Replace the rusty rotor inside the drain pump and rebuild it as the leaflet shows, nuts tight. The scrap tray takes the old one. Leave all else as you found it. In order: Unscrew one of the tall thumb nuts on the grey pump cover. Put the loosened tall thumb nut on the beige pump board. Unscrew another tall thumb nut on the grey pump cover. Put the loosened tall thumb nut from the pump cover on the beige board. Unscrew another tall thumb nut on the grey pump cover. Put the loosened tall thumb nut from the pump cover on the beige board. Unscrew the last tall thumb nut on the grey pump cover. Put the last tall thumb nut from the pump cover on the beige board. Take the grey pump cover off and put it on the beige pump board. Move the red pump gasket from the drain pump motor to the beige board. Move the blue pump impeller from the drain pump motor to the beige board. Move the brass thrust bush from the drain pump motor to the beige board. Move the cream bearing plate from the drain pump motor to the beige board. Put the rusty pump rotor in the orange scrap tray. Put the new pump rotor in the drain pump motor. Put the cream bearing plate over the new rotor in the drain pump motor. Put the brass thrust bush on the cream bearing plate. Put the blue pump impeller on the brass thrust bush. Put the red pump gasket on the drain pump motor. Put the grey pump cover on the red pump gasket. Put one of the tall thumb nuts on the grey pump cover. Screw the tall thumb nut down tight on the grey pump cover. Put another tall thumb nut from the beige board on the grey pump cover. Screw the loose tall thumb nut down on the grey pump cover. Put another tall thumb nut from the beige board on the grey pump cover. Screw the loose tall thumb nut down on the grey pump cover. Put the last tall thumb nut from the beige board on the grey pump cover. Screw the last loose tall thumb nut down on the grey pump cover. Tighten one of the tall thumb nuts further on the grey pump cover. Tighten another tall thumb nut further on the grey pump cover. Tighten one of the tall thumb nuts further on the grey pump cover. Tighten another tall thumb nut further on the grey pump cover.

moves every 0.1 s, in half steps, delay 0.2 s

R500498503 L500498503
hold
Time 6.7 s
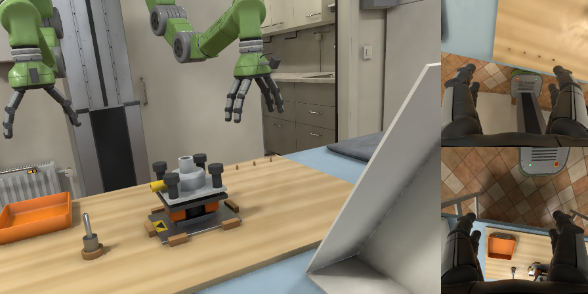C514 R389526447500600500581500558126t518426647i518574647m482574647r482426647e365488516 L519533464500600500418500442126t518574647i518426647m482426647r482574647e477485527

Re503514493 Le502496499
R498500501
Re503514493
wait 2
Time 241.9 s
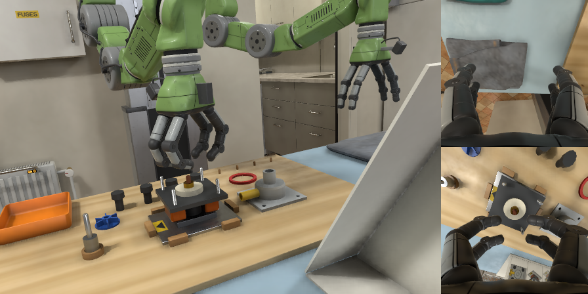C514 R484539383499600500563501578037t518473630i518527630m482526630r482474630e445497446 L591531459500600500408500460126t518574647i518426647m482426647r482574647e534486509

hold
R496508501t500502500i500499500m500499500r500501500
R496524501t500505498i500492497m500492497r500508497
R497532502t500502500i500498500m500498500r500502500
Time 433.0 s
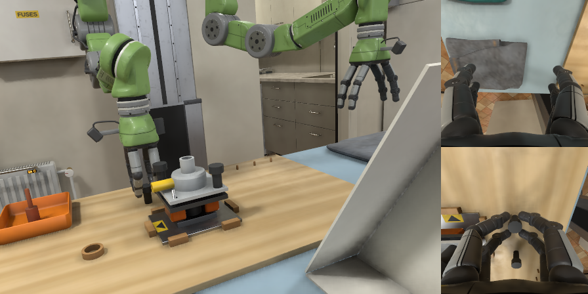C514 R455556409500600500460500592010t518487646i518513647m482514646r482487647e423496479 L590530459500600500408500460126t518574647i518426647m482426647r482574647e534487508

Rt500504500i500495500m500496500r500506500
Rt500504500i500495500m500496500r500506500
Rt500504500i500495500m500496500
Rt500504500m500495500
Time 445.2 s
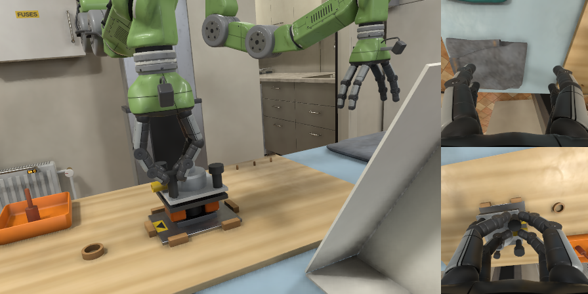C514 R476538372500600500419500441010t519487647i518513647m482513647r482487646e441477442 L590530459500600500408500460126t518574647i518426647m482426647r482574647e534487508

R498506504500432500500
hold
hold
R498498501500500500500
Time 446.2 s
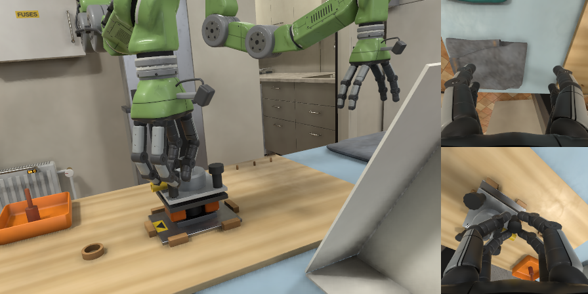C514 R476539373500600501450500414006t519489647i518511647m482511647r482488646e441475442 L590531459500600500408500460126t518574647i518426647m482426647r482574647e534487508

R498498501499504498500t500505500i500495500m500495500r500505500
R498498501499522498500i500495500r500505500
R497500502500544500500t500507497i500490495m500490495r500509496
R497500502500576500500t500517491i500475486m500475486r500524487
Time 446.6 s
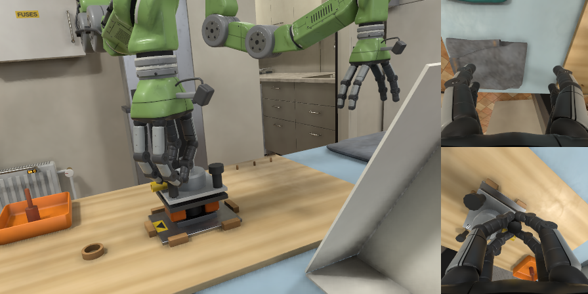C514 R476539372500600500444500417000t519494647i518507648m482507648r482493647e441476442 L590531459500600500408500460126t518574647i518426647m482426647r482574647e534487508

R498498501500602500500t500526484i500465476m500464476r500534477e502492496 Le502502499
R498498501500612500500t500531479i500458467m500457467r500541468
R497498502500614500500t500533475i500455462m500455461r500543463
R497498502500614500500t500534474i500454460m500454459r500544461
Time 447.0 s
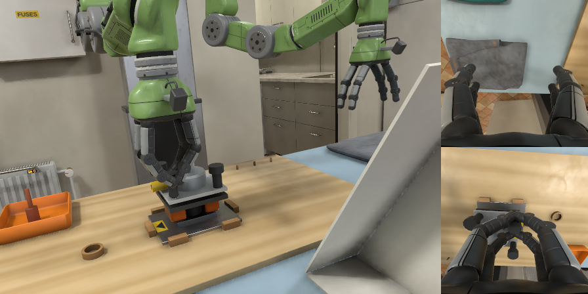C514 R476539372500600500404500473000t519496646i518505646m482505646r482495646e441476442 L591530459500600500408500460126t518574647i518426647m482426647r482574647e534487508

R498498501500614500500
R498498501500616500500
R498498504500614500500t499533475
R498498501500614500500
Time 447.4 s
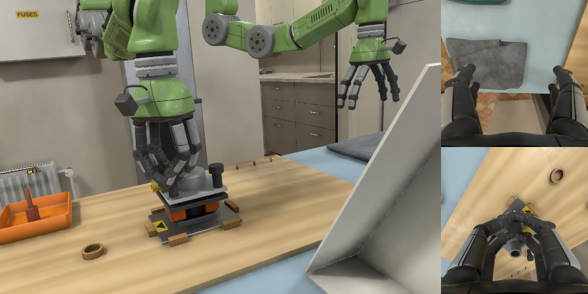C514 R475539372500600500417500556000t519496646i518505646m482504646r482495645e441480442 L590531459500600500408500460126t518574647i518426647m482426647r482574647e534487509

R498498501500616500500
R498498501500614500500
R498498501500614500500
R497498502500614500500
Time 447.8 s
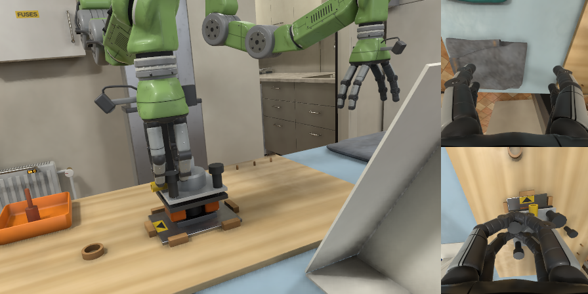C514 R475539373500600500490500599000t519496646i518505646m482504646r482495645e441483442 L590531459500600500408500460126t518574647i518426647m482426647r482574647e534487509

R497498502500614500500
R498498501500614500500
R498498501500616500500
R497498502500616500500
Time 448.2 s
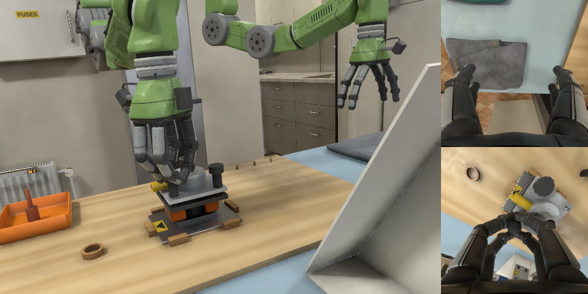C514 R475539373500600500569500572000t519496646i518505646m482504646r482495645e441486442 L591531459500600500408500460126t518574647i518426647m482426647r482574647e534487509

R498498501500614500500
R498498501500614500500
R497498502500614500500
R497498502500616500500
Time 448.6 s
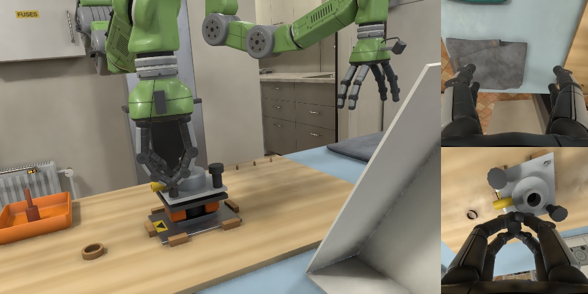C514 R476539373499600500600501493000t519496646i518505646m482504646r482495645e442488441 L590531459500600500408500460126t518574647i518426647m482426647r482574647e534487509

R497498502500616500500
R497498502500614500500
R497498502499614498500
R497498502499614498500
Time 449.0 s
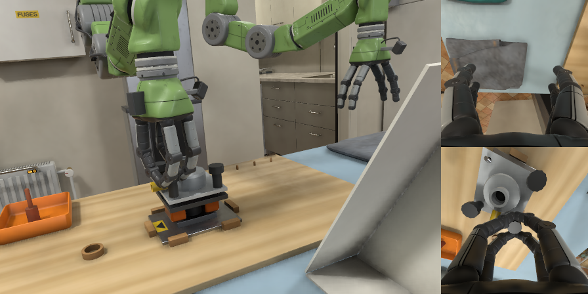C514 R476539373499600500549501413000t519496646i518505646m482504646r482495645e442490441 L591531459500600500408500460126t518574647i518426647m482426647r482574647e534487509

R497498502500606500500
R497498502500566500500
R497498502500524500500
Rt500531477i500456463m500456463r500542465
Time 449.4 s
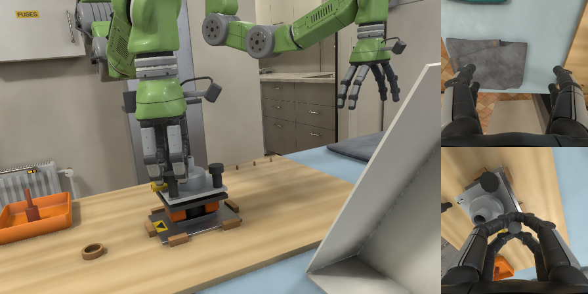C514 R476539373500600500491500400000t519496646i518505646m482504646r482495645e442492441 L591531459500600500408500460126t518574647i518426647m482426647r482574647e534487509

Rt500526483i500462472m500462472r500536474
R497498502500498500500t500524485i500465475m500465475r500533477
R498498504500492500500t500517489i500473483m500474483r500525484
R498498504500478500500t499503497i500492495m500492495r500507496
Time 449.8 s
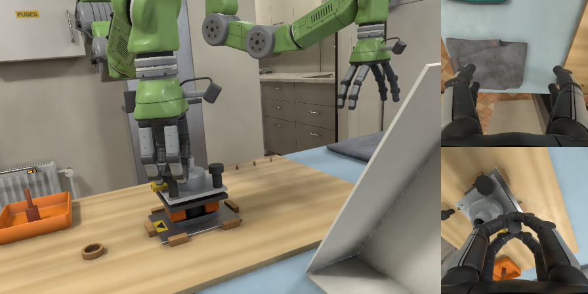C514 R476539373500600501489500401000t519496646i518505646m482504646r482495646e442492441 L591531459500600500408500460126t518574647i518426647m482426647r482574647e534487509

R497494502500440500500t499492500i500506500m500507500r500493500
R497490502500402500500t499492501i500508501m500508501r500492501
R497488502500386500500t500493501i500507501m500507501
R498488501500384500500i500505501
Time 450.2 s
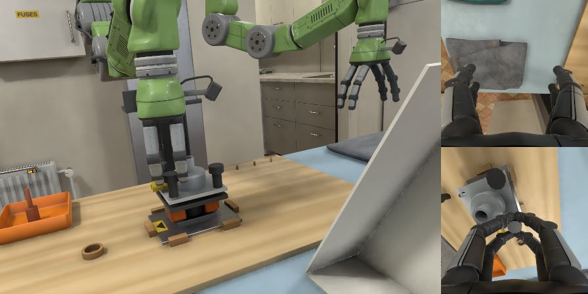C514 R475538373499600500533501405003t518490646i518509646m482509646r482491646e442491441 L590531459500600500408500460126t518574647i518426647m482426647r482574647e534487509

R498494501500384500500i500502500m500502500
R498496501502382499500
R498498501502384499500
R498498501500384500500
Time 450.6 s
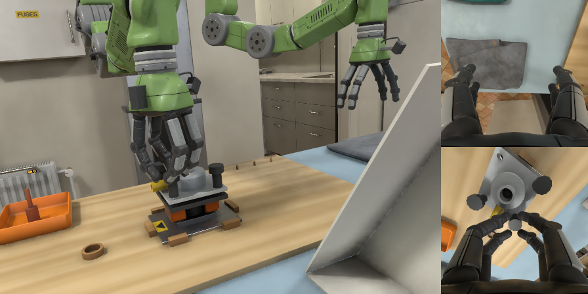C514 R475537373500600500594500466011t518487647i518514647m482513647r482487647e442489441 L590530459500600500408500460126t518574647i518426647m482426647r482574647e534487508

R498498501500384500500
R500498503500384500500
R498498504500382500500
R497498502500382500500
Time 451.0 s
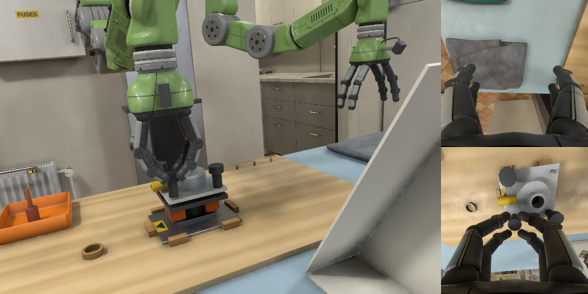C514 R475537373500600500586500551011t518487647i518514647m482513647r482487647e442487441 L590531459500600500408500460126t518574647i518426647m482426647r482574647e534487508

R498498501499382498500
R498500501500384500500
R498498501500384500500
R498496501500384500500
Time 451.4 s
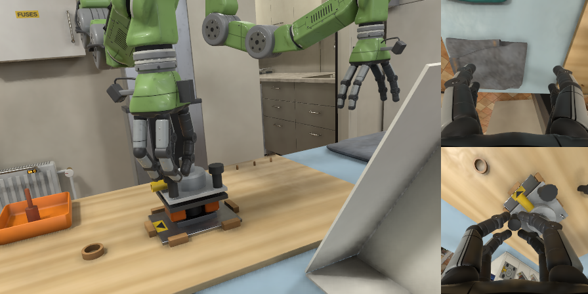C514 R475537373500600500514500599011t518487647i518514647m482513647r482487647e441484441 L590531459500600500408500460126t518574647i518426647m482426647r482574647e534487508

R497498502500384500500
R500500503499382498500
R500500503499382498500
R497498502500384500500
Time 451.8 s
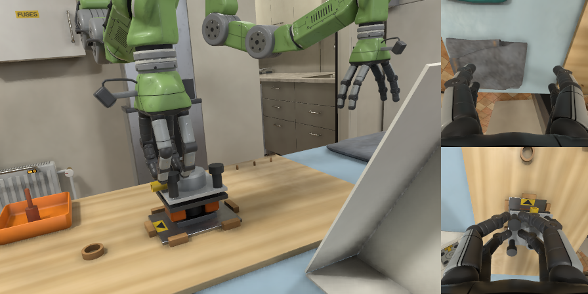C514 R475537373500600500432500573011t518487647i518514647m482513647r482487647e441481442 L590531459500600500408500460126t518574647i518426647m482426647r482574647e534487508

R497498502500384500500
R498500501500382500500
R498504501500382500500
R497506502500384500500
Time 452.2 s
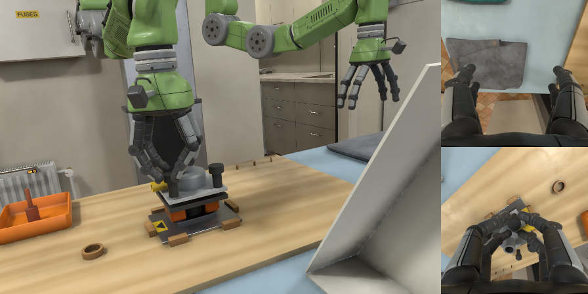C514 R475537373500600500400500493011t518487647i518514647m482513647r482487647e441478442 L590531459500600500408500460126t518574647i518426647m482426647r482574647e534487508

R497510502500384500500
R498508501499392498500
R500504503500434497500
R497500502500476500500
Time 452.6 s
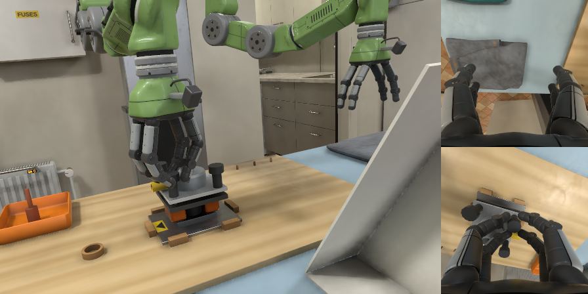C514 R476539372500600500441500419011t518487647i518514647m482513647r482487647e441476442 L590531459500600500408500460126t518574647i518426647m482426647r482574647e534487508

hold
hold
Rt500503500i500497500m500497500r500503500
Rt500505500i500495500m500495500r500505500
Ri500495500m500495500r500505500
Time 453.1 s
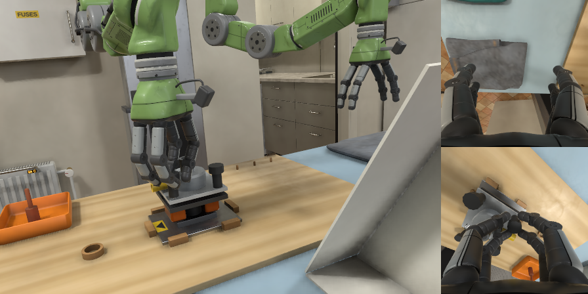C514 R476539373500600500450500413010t518487647i518513647m482513647r482487647e441476442 L590531459500600500408500460126t518574647i518426647m482426647r482574647e534487508

Rt500505500i500494500m500495500r500505500
R498498501500504500500t500505500i500494500m500495500r500505500
R498498501500522500500t500501499i500498499m500498499r500502499
R497498502500546500500t500512494i500482491m500482491r500518491
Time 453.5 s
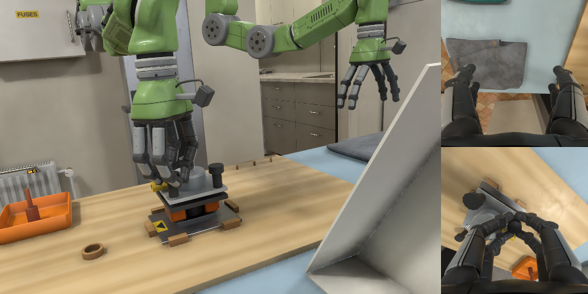C514 R476539372500600500449500414000t518493647i518508647m482507647r482493647e441475442 L590531459500600500408500460126t518574647i518426647m482426647r482574647e534487508

R497498502500576500500t500520489i500471483m500471483r500529483
R498498501500602500500
R497498502499612498500t500522488i500469480m500468480r500531480
R497498502499614498500t500525485i500465475m500464475r500535475
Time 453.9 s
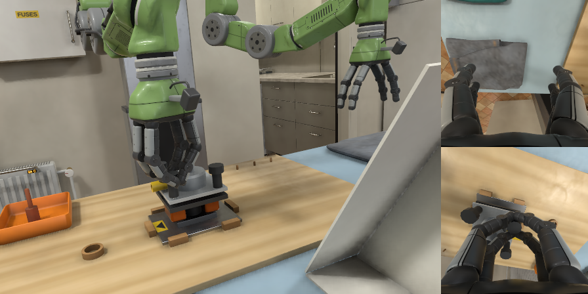C514 R476539372500600501412500453000t519495646i518505646m482505646r482496646e441478442 L591531459500600500408500460126t518574647i518426647m482426647r482574647e534487509

R500498503500614500500t500528481i500461470m500460470r500538470
R498498501501614502500t500530479i500458466m500457466r500542466
R498498501500614500500t500533475i500455460m500455460r500545460
R498498501500614500500t500533476r500545461
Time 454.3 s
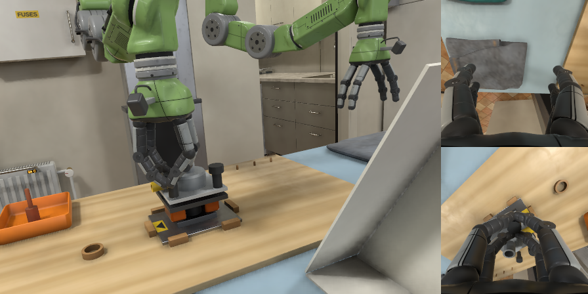C514 R475539373500600500407500537000t519495646i518504646m482505646r482496646e441481442 L590530459500600500408500460126t518574647i518426647m482426647r482574647e534487509

R500498503500616500500r500544461
R498498501500614500500
R498498501500614500500i500455461
R498498501500614500500
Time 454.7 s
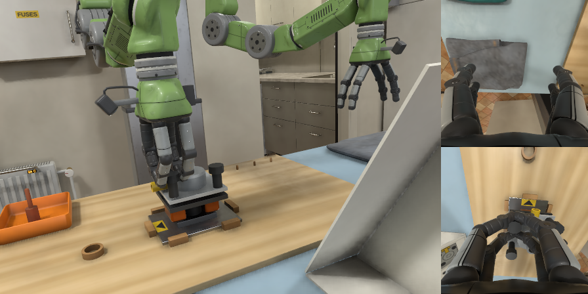C514 R475539373500600500469500595000t519496645i518505646m482505646r482496646e441484442 L590530459500600500408500460126t518574647i518426647m482426647r482574647e534487508

R500498503500614500500
R498498504500614500500
R497498502500616500500
R498498501500616500500
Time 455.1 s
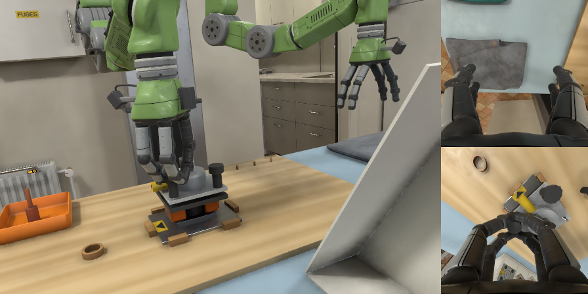C514 R475539373500600500552500585000t519496645i518505646m482505646r482496646e441487442 L590531459500600500408500460126t518574647i518426647m482426647r482574647e534487508

R498498501500614500500
R497498502500614500500
R497498502500614500500
R498498501500614500500
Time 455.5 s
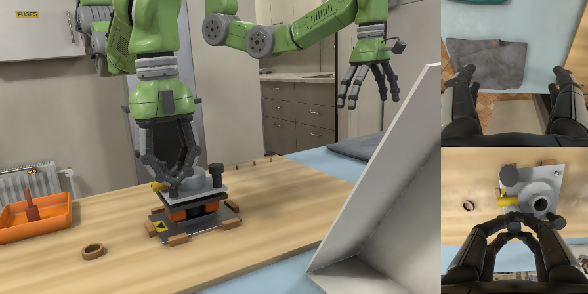C514 R476539373499600500599501514000t519496645i518505646m482505646r482496646e442489441 L590531459500600500408500460126t518574647i518426647m482426647r482574647e534487509

R497498502500614500500
R497498502499616498500
R497500502499616498500
R498498504500614500500
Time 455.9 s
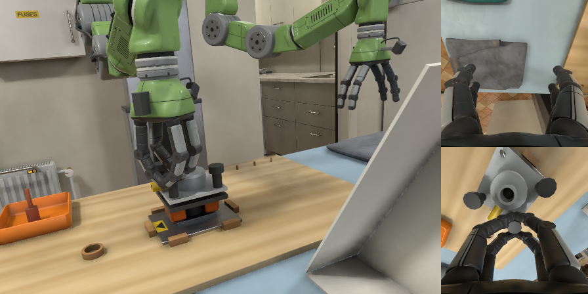C514 R476539373500600500575500433000t519496645i518505646m482505646r482496645e442491441 L591531459500600500408500460126t518574647i518426647m482426647r482574647e534487509

R498498504500614500500
R497498502500608500500
R497498502500566500500
R498498504499522498500
